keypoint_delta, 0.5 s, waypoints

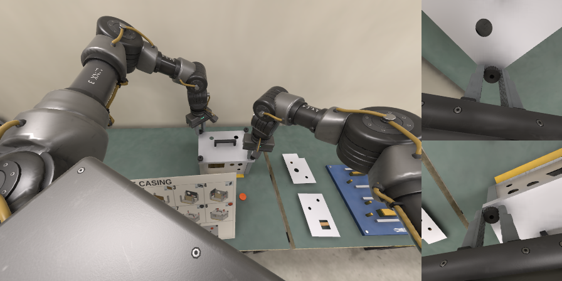R 182 579 376, 0 100 0, -99 0 13, 23. L -51 579 523, 0 100 0, -78 0 -62, 24. Base. Camera 734, 0 78 63, 100 0 0

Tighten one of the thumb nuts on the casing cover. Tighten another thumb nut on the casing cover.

R501499500514500496485500505 L501499500486500493513500508
